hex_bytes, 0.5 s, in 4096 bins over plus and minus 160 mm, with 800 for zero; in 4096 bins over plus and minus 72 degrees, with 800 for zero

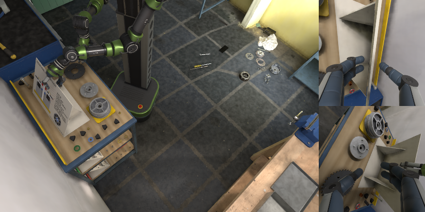R -416 1107 867, -13 68 -72, -12 -73 -67, 40, tips 0 -29 146, 12 28 147, -12 28 147. L -552 1088 652, -38 87 -33, -65 -50 -57, 34, tips 0 26 146, 12 -25 147, -12 -25 147. Base. Camera 2176, 6 89 45, 100 -7 0

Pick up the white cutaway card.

800800800800800800AEB800800800800800800800800800800800800800800800E4380078D800800861800800861800800800800
